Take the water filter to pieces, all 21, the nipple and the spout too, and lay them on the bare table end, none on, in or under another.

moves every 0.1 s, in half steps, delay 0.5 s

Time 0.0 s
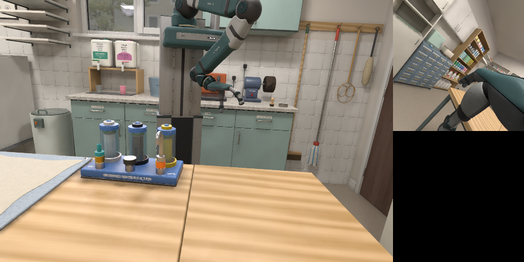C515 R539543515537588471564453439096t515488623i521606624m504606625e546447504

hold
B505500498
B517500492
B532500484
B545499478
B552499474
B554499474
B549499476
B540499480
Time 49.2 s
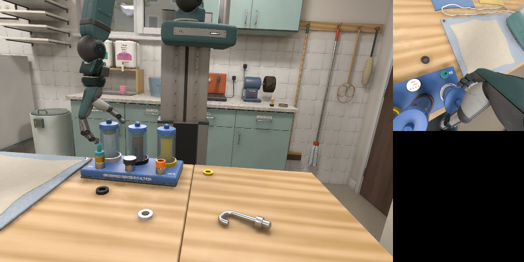C515 R434552428559580513422560483083t515498625i521596625m504596626e442410455

R507500506500604500500
R508500505500602500500
R510502503500600500500
R510502503500588500500
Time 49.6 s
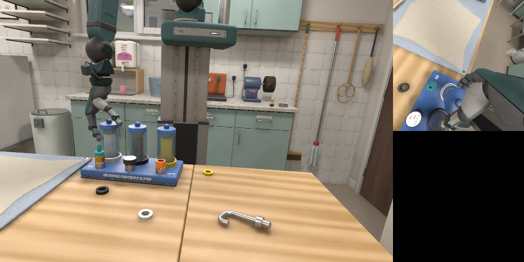C515 R434552429550580467433560543083t515498625i521595625m504596626e442408455

R507500502500570500500
R503500501500540500500
R500500500
R498500501502502499500
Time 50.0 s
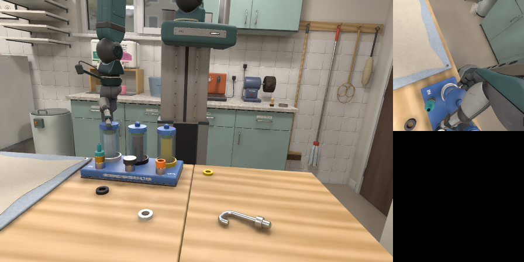C515 R434552429512580441483561578083t515498625i521595625m504596626e446407453

hold
R500500500
Rt500504499i500493500m500495499
Rt500510499i500487500m500489499
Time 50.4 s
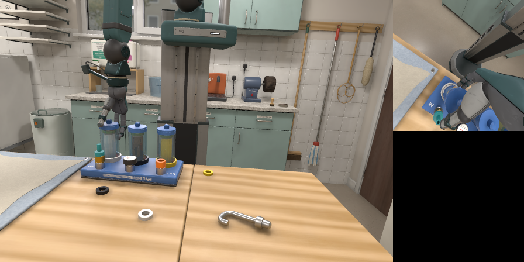C515 R435552429487579441517561578083t515498625i521595625m504596626e448407452

Rt500510500i500488500m500488500
Rt500507500i500499500m500494500
Rt500503500i500498500m500501500
Rt500507501i500495501m500499500
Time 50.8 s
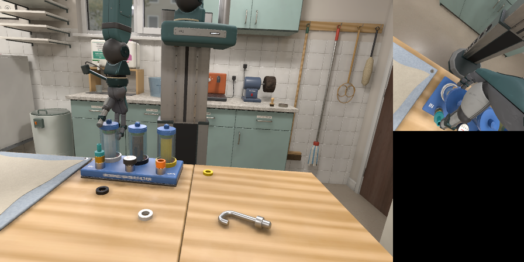C515 R434552429487580441517560578080t515499625i521594625m504595625e448407452

R499500498498496501500t500507501m500498500
R497500499498476501500t500510500i500491500m500494500
R495500498500452500500t500511500i499490500
R492500496500426500500t500512499i499489499
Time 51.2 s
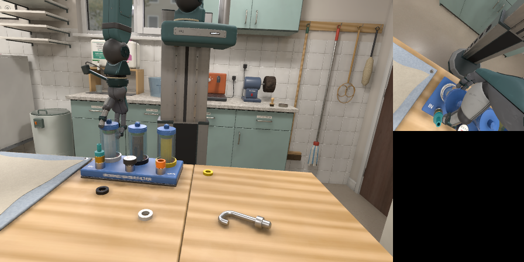C515 R435552429487580441517560578068t515505624i521588625m504589625e448407452

R492500495498406501500t500513499m500494499
R492500495498396501500
R493500492498396501500
R495500491498396501500
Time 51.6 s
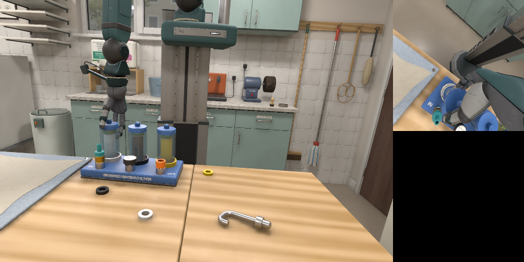C515 R434552429498580440503560580066t516506625i521587626m504589625e447407453

R497498491498396501500
R498498490500396500500
R501500491500396500500t498512500i500490500
R501500491498396501500
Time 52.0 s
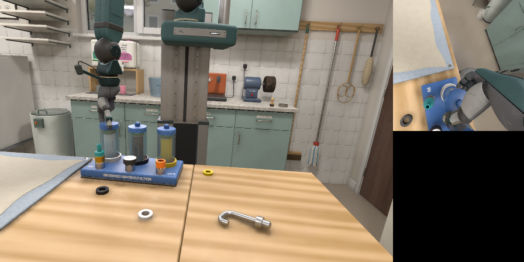C515 R434552429540580455448560560066t516507624i521587625m504588625e443407455

R504498492498396501500
R506498493500396500500
R507500495500400500500
R508500497500412500500
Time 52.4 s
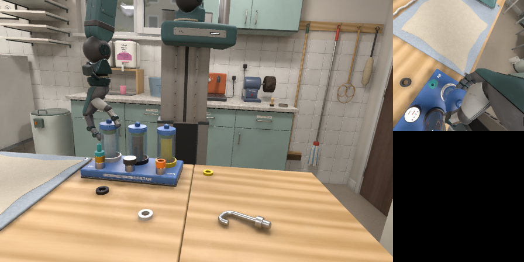C515 R434552428560580496420560505066t516507624i521587625m504588625e442409455

R506498498500430500500
R503500501502460499500
R501500502
hold
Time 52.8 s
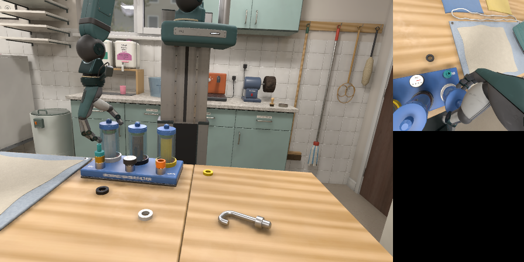C515 R435552428545580539440560447066t516506625i521587625m504588625e444411453

Rt497513499m501495500
Rt498510500i500493500m501496500
R499498503t499503500i500498500m500499500
Rt500499500i500501500m500501500
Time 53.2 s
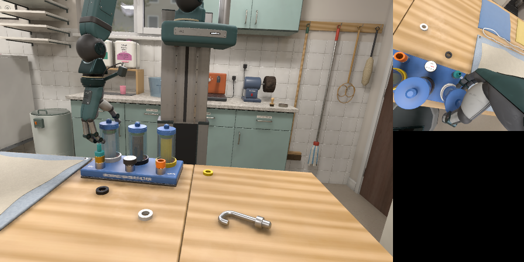C515 R435552428529580552461560430066t516506625i521587625m504588625e445411452

Rt500497500i499503500m499503500
R499500503500504500500t500495500i499504500m500505500
R499502503500524500500t499492500i499508500m500507500
R496502501500550500500t499495500m500505500
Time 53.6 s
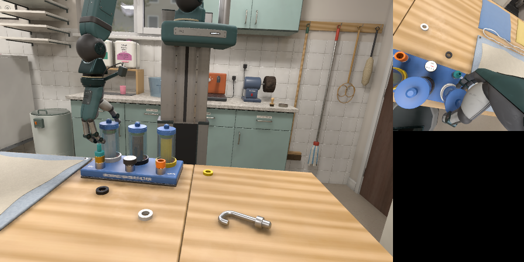C515 R435552428529580552461560430067t516506625i522588625m504588625e445411452

R493500505500576500500i500503500
R494498507500594500500
R495500508500602500500i500499500
R497500510500604500500
R499500509500602500500
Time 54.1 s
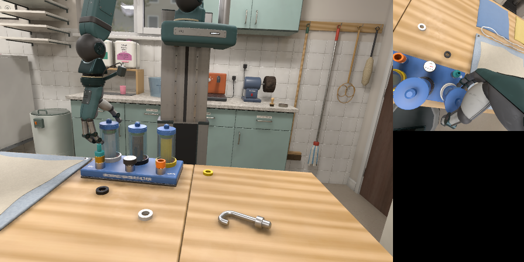C515 R435552428536580548452560436080t516499625i521595625m504594625e444411453

R500500511500602500500
R502500510500604500500
R503500509500604500500
R505500507500604500500
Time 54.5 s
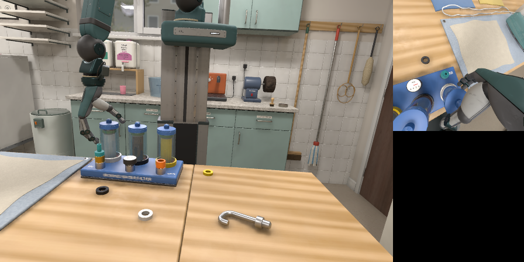C515 R434552428559580512422560483082t515498625i521596625m504596625e442409455

R507500506500602500500
R508500505500602500500
R510500503500602500500
R510502503500588500500
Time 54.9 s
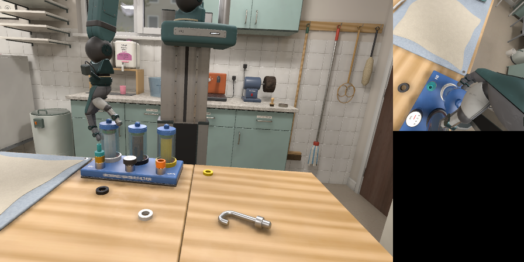C515 R434552429550580467433560543082t515498625i521596625m504596625e442407455

R507500502500570500500
R503500501502540499500
hold
R500500500500502500500
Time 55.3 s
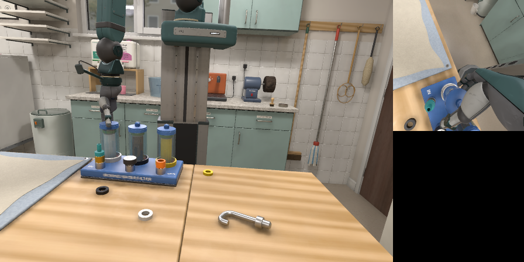C515 R434552429512580441483561578082t515498625i521596625m504596625e446406453

hold
R500500500
Rt500505500i500494500m500494500
Rt500511500i500488500m500488500
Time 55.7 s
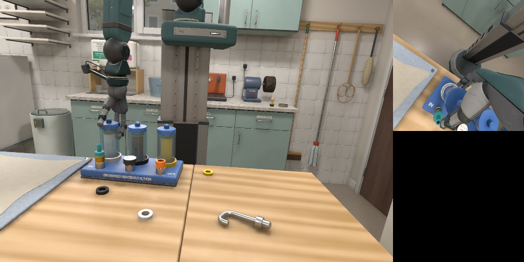C515 R435552429487580441517560578082t515498625i521596625m504596625e449406452

Rt500511500i500488500m500488500
Rt500510499i500501500m500501500
Rt500502500i500498500m500499500
Rt500505500i500494500m500497500
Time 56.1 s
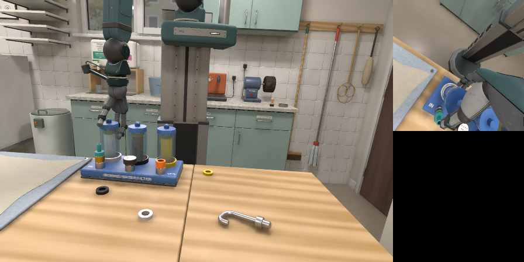C515 R435552429487580441517560578080t516499625i521594625m504594625e449406452

R500500500500496500500t500505501i500492501m500494500
R497500499500476500500t500509500i499490500m500493499
R495500498498450501500t500511500
R492500496498424501500t499512500i500490500
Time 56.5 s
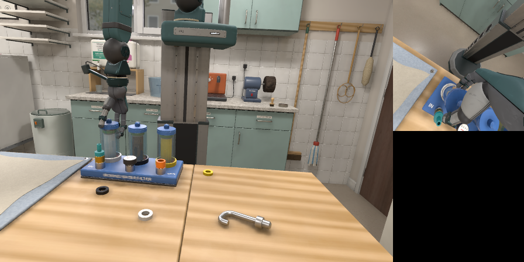C515 R435552429487580441517560578069t516507624i521590625m504591625e449406452

R490498495498406501500t499513500i500490500m501494500
R491498493498398501500
R493500492500396500500
R495500491500396500500
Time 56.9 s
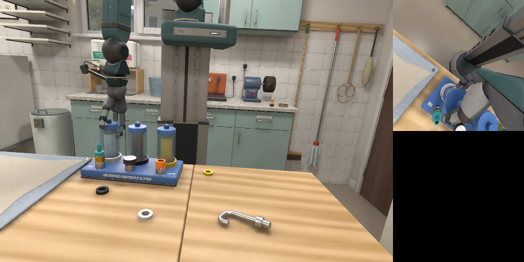C515 R434552429498580440502560580067t516506625i521588625m504588625e447407453

R497500491498396501500
R498500490498396501500
R501500491498396501500
R501500491500396500500
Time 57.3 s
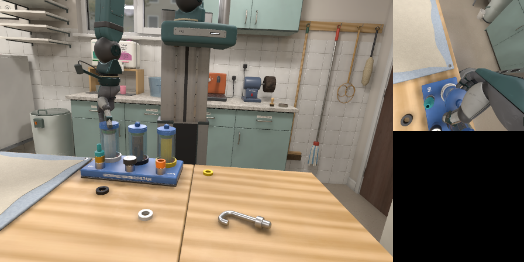C515 R434552429540580455448560560066t516507625i521588625m504589625e443407455

R504500492500398500500
R506500493500398500500
R506498493500398500500
R507498495500410500500
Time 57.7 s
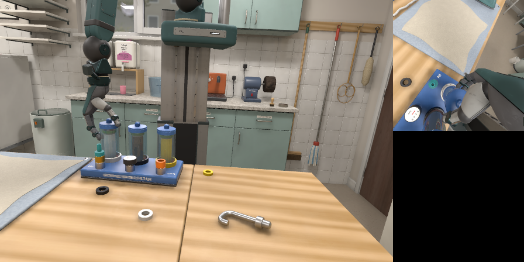C515 R434552428560580496420560505066t516507625i521588625m504588625e442409455

R506500498500430500500
R503500501500460500500
Rt497513499
hold
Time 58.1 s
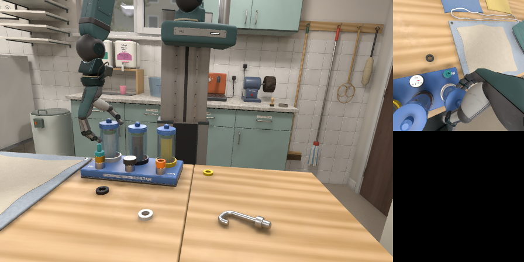C515 R435552428545580539440560447066t517506625i521588625m504588625e444411453

hold
R498498501t498509500i499493500m500496500
Rt499503500i500498500m500499500
Rt500499500i500501500m500501500
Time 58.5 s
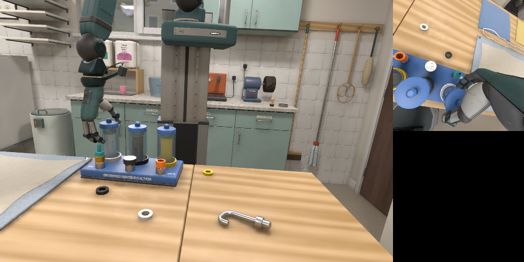C515 R435552428529581552461559430066t517506625i522588625m504588625e445411452

R499500503502504499500t500497500i500503500m500503500
R499500503502526499500t500495500i500505500m500505500
R497500503500550500500t498493500i499507500m500507500
R493500505500574500500t498495500i499506500m500505500
R492500507500594500500i499502500m500502500
R495500508500602500500
R496500508500604500500
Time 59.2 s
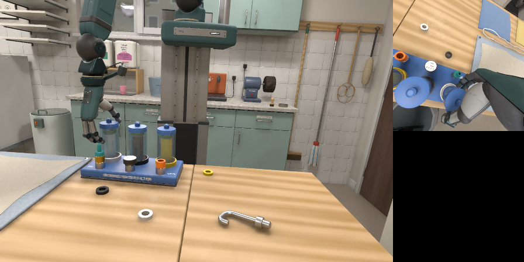C515 R435552428531580551458560432071t517504625i522591625m504590625e445411453

R499500509500604500500i500499500
R500500511500604500500
R502500510500602500500
R503500509500602500500
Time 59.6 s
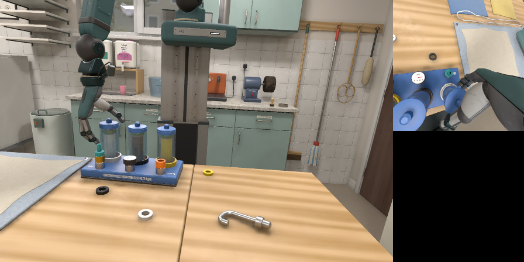C515 R434552428555580524427560468083t516498625i521597625m504596625e442410455

R507500506500604500500
R508500505500604500500
R508500505500604500500
R508500505500600500500
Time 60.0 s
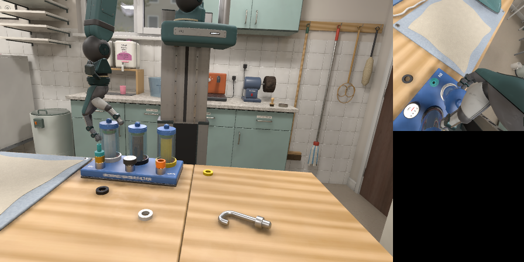C515 R434552429556580478426560529083t515498625i521595625m504596625e442408456

R508500504500588500500
R506500500500570500500
R504500499500540500500
hold
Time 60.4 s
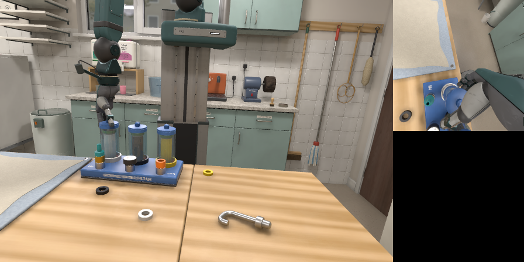C515 R434552429524580444468560573082t515498625i521595625m504596625e445406454

hold
hold
Rt500510500i500488500m500488500
Rt500511500
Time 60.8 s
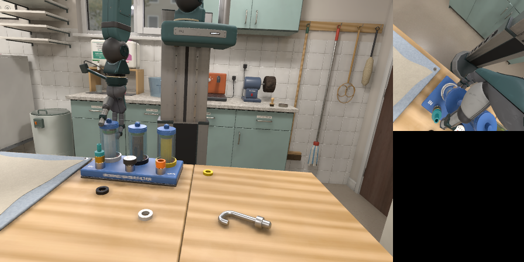C515 R435552429488579440515561578082t515498625i521595625m504596625e449406452

Rt500510500i501500500m500493500
R497500499500500500500t500498500i500499500m500500499
Rt500502500i500496500m500498499
R499500498t500508500i500491500m500496499
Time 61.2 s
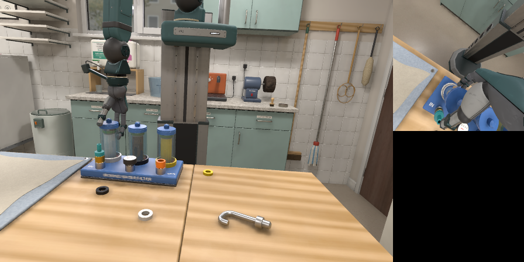C515 R435552429487579441517561578082t515498625i521595625m504595626e449406452

Rt500512500i500491500m500495500
Ri500491500
R497500499500488500500t500512500i499490500m501493500
R496500500500464500500
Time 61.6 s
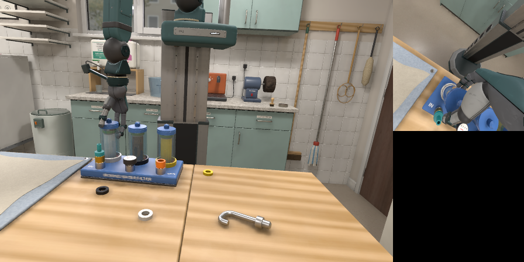C515 R435552429487580441517560578070t515505625i521590625m504590625e448406452

R493500498498438501500
R492500496498414501500
R492500495498400501500
R491500493498396501500
R493500492498396501500
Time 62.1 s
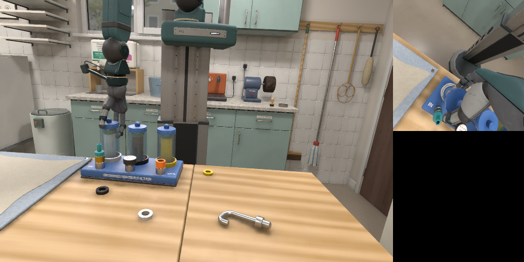C515 R435552429495580441507560580067t515507625i521588625m504590625e448406453

R495498491498396501500
R497498491498396501500
R498500490498398501500
R500500489500398500500
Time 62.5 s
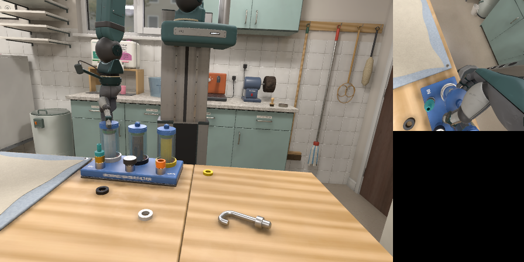C515 R434552429535580451454560565067t515507625i521588625m504589625e443407455

R503498490500396500500
R505498492500396500500
R506500493500396500500
R507500495500404500500
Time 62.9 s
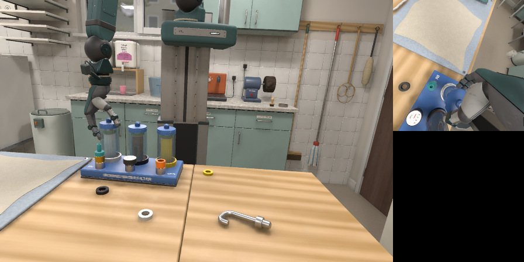C515 R434552428559580490421560513067t516506625i521588625m504589625e442408456

R507498495500420500500
R504498499500446500500
R500500500500474500500
hold
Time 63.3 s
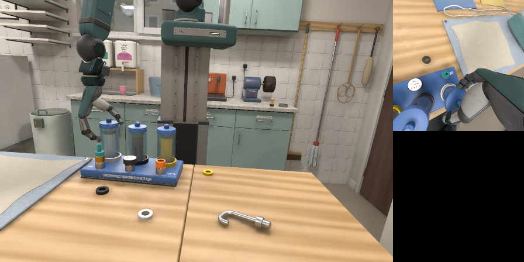C515 R435552428549580535435560453067t516506625i521588625m504589625e443410454

hold
R500498500t498509500i500493500m500496500
Rt499503500i500498500m500499500
Rt500499500i500501500m500501500
